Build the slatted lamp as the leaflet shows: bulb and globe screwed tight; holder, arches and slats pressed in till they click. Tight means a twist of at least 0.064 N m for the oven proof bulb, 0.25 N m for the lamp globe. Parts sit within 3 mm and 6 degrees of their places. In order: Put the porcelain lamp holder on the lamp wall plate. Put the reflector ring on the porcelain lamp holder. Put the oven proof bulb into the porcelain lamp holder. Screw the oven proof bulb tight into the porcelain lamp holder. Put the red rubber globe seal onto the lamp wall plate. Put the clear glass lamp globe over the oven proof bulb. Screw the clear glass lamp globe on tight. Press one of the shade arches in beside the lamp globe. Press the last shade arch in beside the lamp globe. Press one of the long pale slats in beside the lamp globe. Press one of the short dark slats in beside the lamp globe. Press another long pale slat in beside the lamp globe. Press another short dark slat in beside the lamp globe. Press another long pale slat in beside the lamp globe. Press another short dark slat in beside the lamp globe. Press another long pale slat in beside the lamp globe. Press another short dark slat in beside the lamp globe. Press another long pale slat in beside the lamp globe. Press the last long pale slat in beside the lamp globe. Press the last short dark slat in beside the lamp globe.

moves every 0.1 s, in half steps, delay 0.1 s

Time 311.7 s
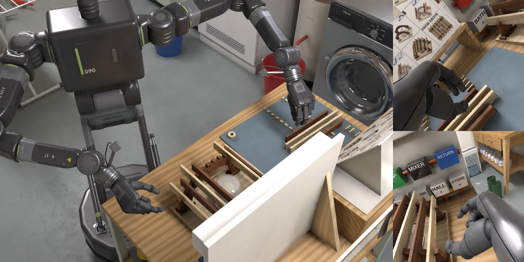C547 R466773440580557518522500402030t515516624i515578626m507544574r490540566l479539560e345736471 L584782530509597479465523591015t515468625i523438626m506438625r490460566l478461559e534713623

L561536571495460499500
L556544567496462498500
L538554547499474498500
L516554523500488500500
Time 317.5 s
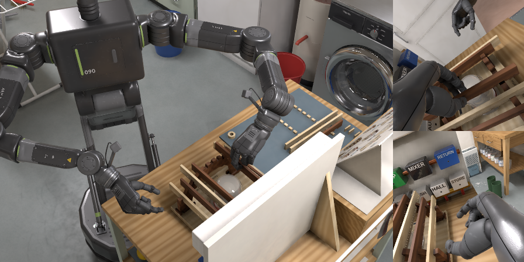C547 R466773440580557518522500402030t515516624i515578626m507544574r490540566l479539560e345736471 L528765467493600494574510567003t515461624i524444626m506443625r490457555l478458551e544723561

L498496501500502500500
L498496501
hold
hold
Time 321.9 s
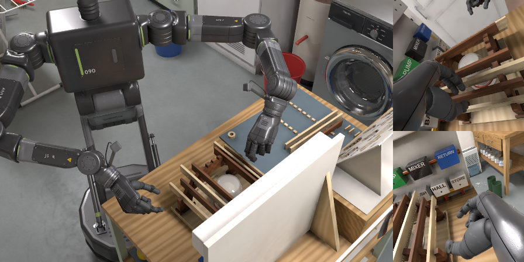C547 R466773440580557518522500402030t515516624i515578626m507544574r490540566l479539560e345736471 L542769481497599490549511586017t515468625i524437625m506436625r490459562l478460556e546723582

L568516571496458500500r500500502
L568518576496458500500r500500502
L567520577496460500500r500500502l500500501
L565520578493460500500
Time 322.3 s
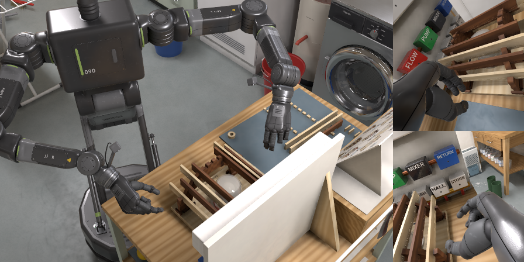C547 R466773440580557518522500402030t515516624i515578626m507544574r490540566l479539560e345736471 L556772495500599485523514596016t515469625i524438625m506437625r490459564l479461559e544719599

L566520575493458500500e480484563
L566520575494458501500r500500501
L567522574496458500500
L568524576496458500500
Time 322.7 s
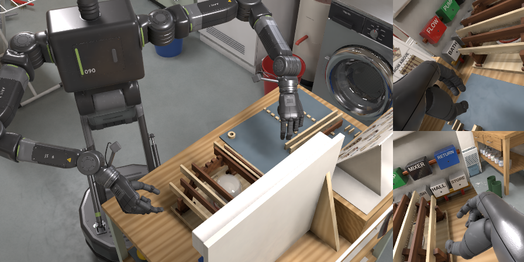C547 R466773440580557518522500402030t515516624i515578626m507544574r490540566l479539560e345736471 L570777509504598481495519598016t515469625i524438625m506438625r490460566l479461559e540715612

L569522573495458499500
L569520573495458499500
L569520568496460500500
L569522568496460500500
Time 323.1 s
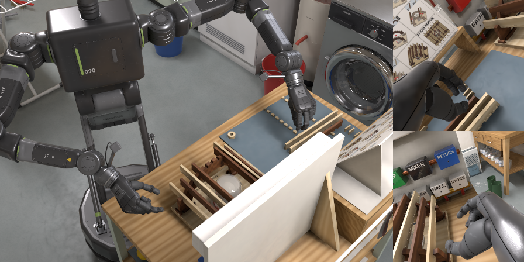C547 R466773440580557518522500402030t515516624i515578626m507544574r490540566l479539560e345736471 L584782524510597480468522592016t515469625i524438625m506438625r490460566l479461559e536712619

L566530568495460499500
L556542567495464499500
L537550546496474500500
L518552522
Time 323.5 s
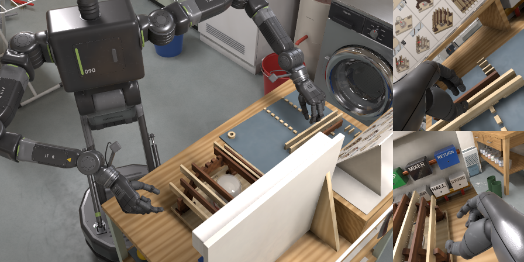C547 R466773440580557518522500402030t515516624i515578626m507544574r490540566l479539560e345736471 L597788537515597479445525579016t515469625i524438625m506438625r490460566l479461559e535709620

L503536505500496500500
L500514500
hold
hold
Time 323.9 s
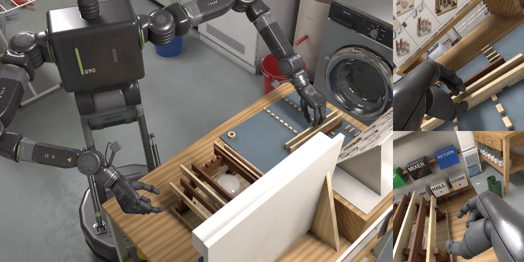C547 R466773440580557518522500402030t515516624i515578626m507544574r490540566l479539560e345736471 L600796541515597479440526576016t515469625i524438625m506438625r490460566l479461559e537712618

hold
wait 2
L495498496
hold
hold
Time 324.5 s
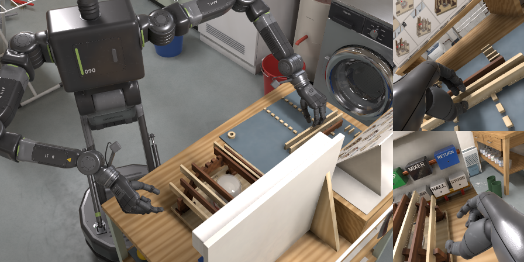C547 R466773440580557518522500402030t515516624i515578626m507544574r490540566l479539560e345736471 L600796540516597479440526576016t515469625i524438625m506438625r490460566l479461559e537711618

hold
L498504497t500498500i500501501m500502501
L498512497t500495499i500501500m500501500
L499518498t500499500m500501500
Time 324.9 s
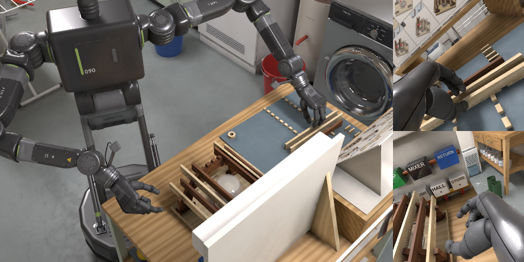C547 R466773440580557518522500402030t515516624i515578626m507544574r490540566l479539560e345736471 L600797540515597479440526576015t515468625i524438626m506438625r490460566l479461559e537711617

L498516501
L496516500
L494516501
L494510501
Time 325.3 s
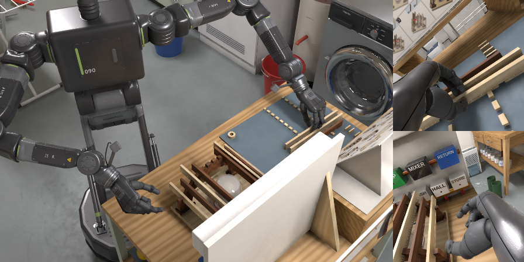C547 R466773440580557518522500402030t515516624i515578626m507544574r490540566l479539560e345736471 L600801540515597479440526576013t515467625i524439625m506439625r490460566l479461559e537715617

hold
hold
Lt500497500i500502500m500502500
Lt500495500i500504500m500504500
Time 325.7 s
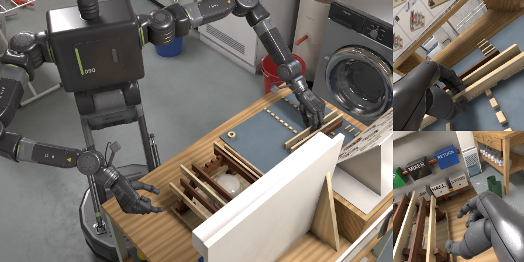C547 R466773440580557518522500402030t515516624i515578626m507544574r490540566l479539560e345736471 L600802540516597479440526576013t515467625i524439625m506439625r490460566l479461559e537716617

Lt500495500m500505500
Lt500495500i500504500m500505500
Lt500499500i499500500m500501500
Lt501492497i499503499m500503498r500500499l500499499
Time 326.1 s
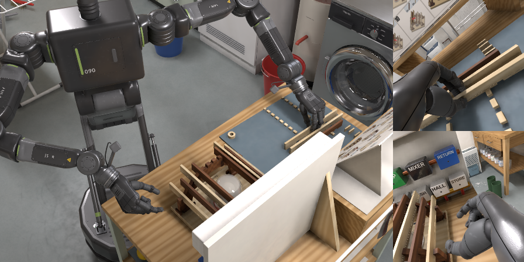C547 R466773440580557518522500402030t515516624i515578626m507544574r490540566l479539560e345736471 L600801540516597479440526576006t515463625i524442626m507443626r490460566l479461559e537716617

Lt501485494i499506497m499506496r500500497l500500498
Lt502482492i499509496m499509495l501500497
Lr500500497l501500497
L497496499i498508497r500500497
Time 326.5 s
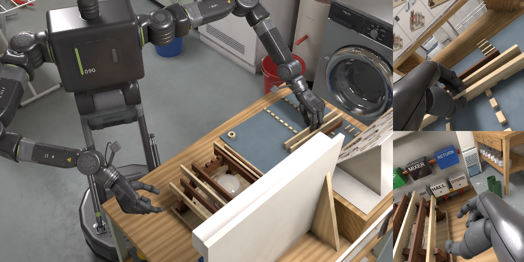C547 R466773440580557518522500402030t515516624i515578626m507544574r490540566l479539560e345736471 L600802540516597479440526576003t515461624i524443625m506443625r491460563l479461557e537716617

L498492501t502483494l500500498
L498468504r499500497l500500498
L493438500
L474416480502510499500r500499497l500499498
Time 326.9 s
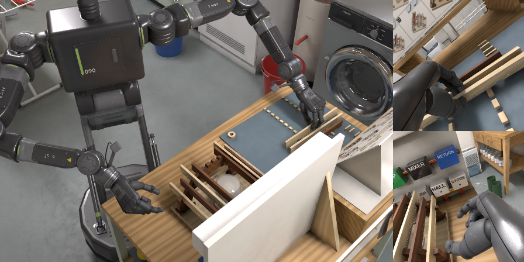C547 R466773440580557518522500402030t515516624i515578626m507544574r490540566l479539560e345736471 L600798541515597479440526576003t515461624i523443625m506443624r490460560l479461554e537715618

L454414455504522500500e488466514
L438422435504532500500
L428436422504538500500r500499498l500499499
L422446416504542500500
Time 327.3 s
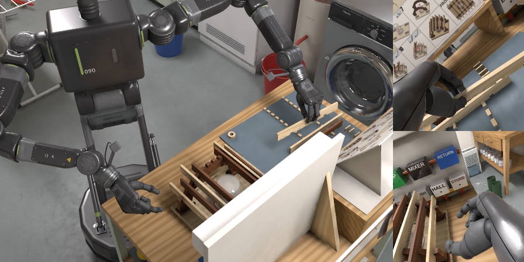C547 R466773440580557518522500402030t515516624i515578626m507544574r490540566l479539560e345736471 L591783532513597480453524585003t515461624i523443625m506443624r490459558l479460552e535707620

L421450414504542500500
L423452418504542500500t501483493r499499499l500499499
L426452419504542500500
L427452418504542500500
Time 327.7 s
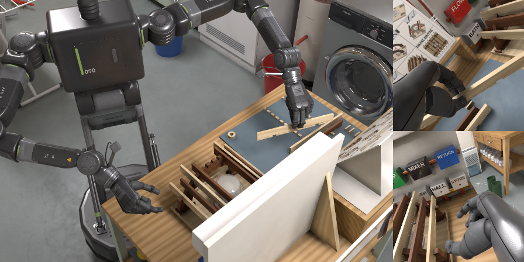C547 R466773440580557518522500402030t515516624i515578626m507544574r490540566l479539560e345736471 L577774516508598480479521595003t515461624i523443625m506443624r490458556l478459551e537710618

L424450415503542501500
L422452416505542501500
L418452416505542501500
L415458416504542500500
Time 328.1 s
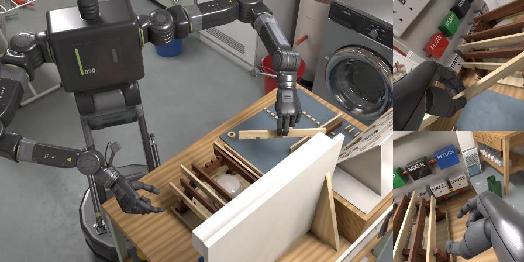C547 R466773440580557518522500402030t515516624i515578626m507544574r490540566l479539560e345736471 L562765500502598482507518598003t515461624i523443625m506443624r490457556l478458551e541715608

L414464414504542500500
L415474416504540500500
L415480416504542500500
L411488418504542500500
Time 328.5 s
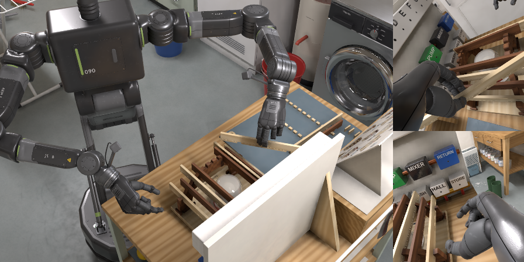C547 R466773440580557518522500402030t515516624i515578626m507544574r490540566l479539560e345736471 L545759483497599486534514593003t515461624i523443625m506443624r490457556l478458551e546721590

L409490417504542500500e496514388
L405490419504540500500
L405488419503540498500
L408494424504540500500
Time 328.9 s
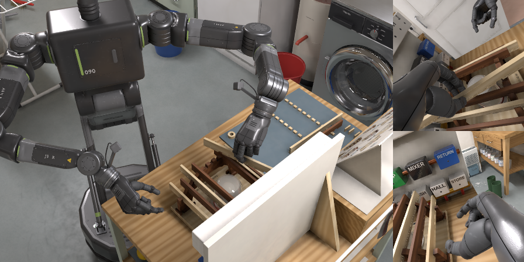C547 R466773440580557518522500402030t515516624i515578626m507544574r490540566l479539560e345736471 L527758466494599490559511580003t515461624i523443625m506443624r490457556l478458551e545724568

L418502433503536501500
L447514457502522499500
L478522483
L497522499
